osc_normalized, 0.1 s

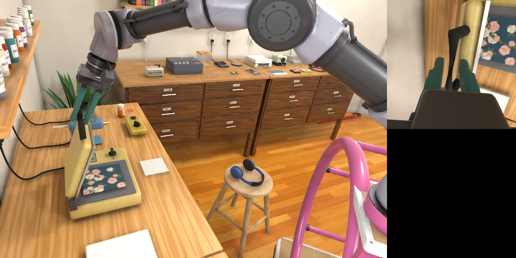R 330 -918 277, 29 -28 -91, -64 65 -40, 21. Camera 816 -437 618, -83 -28 -48, -36 93 9

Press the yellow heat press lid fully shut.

[0.000, 0.000, 0.000, 0.004, 0.001, 0.000, 0.54]
